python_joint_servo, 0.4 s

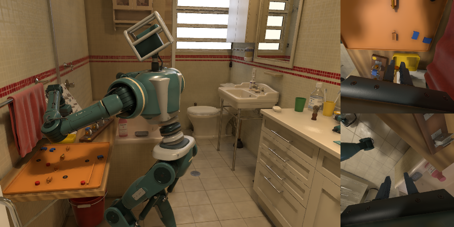R joints 96 54 -96 117 -92 98 -23, 400 -255 142, -2 -20 -98, 100 -9 0, 36. L joints 58 40 -47 99 73 -102 -21, 493 196 131, 8 -19 -98, 92 38 0, 15. Torso joints 356. Base. Camera -562 1026 590, 42 -86 -30, -89 -45 2
right.servo_j([1.670, 0.948, -1.670, 2.037, -1.604, 1.716, -0.397])
right.gripper.move(0.036)
left.servo_j([1.019, 0.707, -0.816, 1.727, 1.272, -1.784, -0.369])
left.gripper.move(0.015)
torso.move(0.356)
base.move(0.000, 0.000, 0.000)

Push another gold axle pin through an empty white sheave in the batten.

right.servo_j([1.671, 0.945, -1.670, 2.038, -1.603, 1.718, -0.394])
left.servo_j([1.016, 0.711, -0.813, 1.732, 1.273, -1.782, -0.369])
left.gripper.move(0.009)
base.move(0.017, -0.036, -0.199)
